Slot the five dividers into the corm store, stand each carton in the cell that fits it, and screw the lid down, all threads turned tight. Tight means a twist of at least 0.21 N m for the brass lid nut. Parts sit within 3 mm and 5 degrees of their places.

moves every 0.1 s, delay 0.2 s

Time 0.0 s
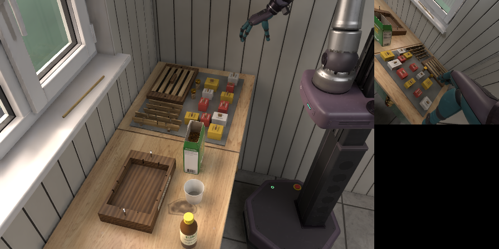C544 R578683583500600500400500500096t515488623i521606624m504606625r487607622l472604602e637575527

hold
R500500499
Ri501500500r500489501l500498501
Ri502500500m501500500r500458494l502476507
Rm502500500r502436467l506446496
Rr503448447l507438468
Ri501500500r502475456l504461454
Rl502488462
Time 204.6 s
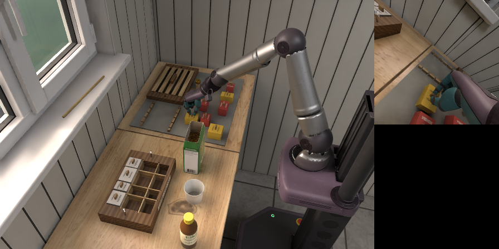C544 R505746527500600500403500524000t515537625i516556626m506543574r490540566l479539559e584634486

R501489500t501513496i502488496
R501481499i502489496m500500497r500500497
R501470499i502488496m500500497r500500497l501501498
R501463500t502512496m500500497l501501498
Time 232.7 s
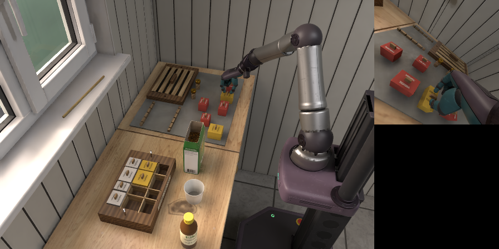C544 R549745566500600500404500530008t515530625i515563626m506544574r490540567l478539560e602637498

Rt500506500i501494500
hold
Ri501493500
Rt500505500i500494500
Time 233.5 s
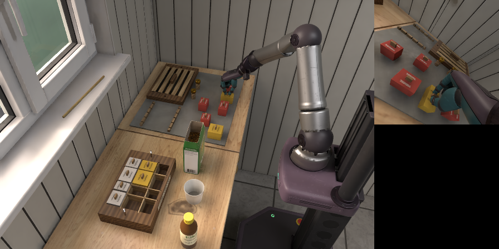C544 R549747566500600500404500530000t515537625i516556627m506544574r490540567l478539560e602637499

Rt501513495i502489496m500500497r500500497l501500497
Rt502515494m500500497r500500497
Rt501514495i501492497m500500497r500500497l501500497
R500497499m500500497r500500497
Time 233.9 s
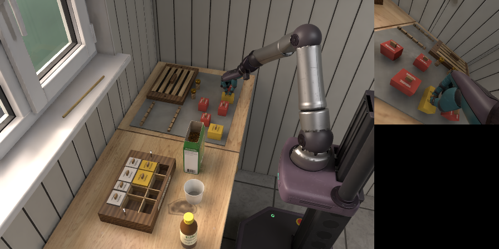C544 R549747566500600500404500530000t515535625i517551625m506544573r490540565l479539558e602637499

R500495499t502514496i501493497m500500497r500500497l500500498
R500488499i501493497m500500497r500500497l500500498
R500481499
R500470499i501493497m500500497r500500497l500501498
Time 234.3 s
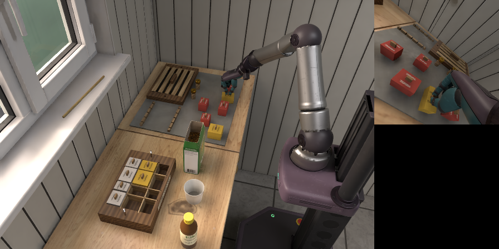C544 R549746566500600500404500530000t514535625i517551625m506544569r491540561l479539555e602637499

R500463498
R501464499m500500497r499501498l500501498
R501470499
R501481499
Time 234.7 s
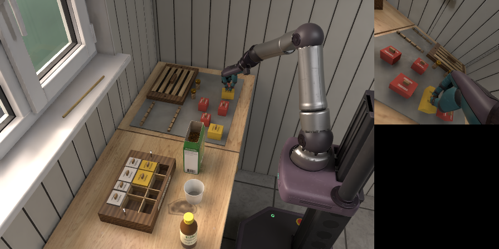C544 R549738566500600500404500530000t515535625i517551625m506544566r491540558l479540553e602634494

Rt503515495m500501499r500501499l500501499
hold
hold
Ri501494497r500502499
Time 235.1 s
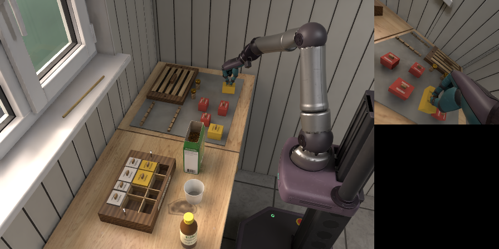C544 R549731565500600500404500530000t515535625i517551625m506544564r490541557l479541552e602632491

hold
R498495496
R494488491
R485480480
R473474466
R459474453
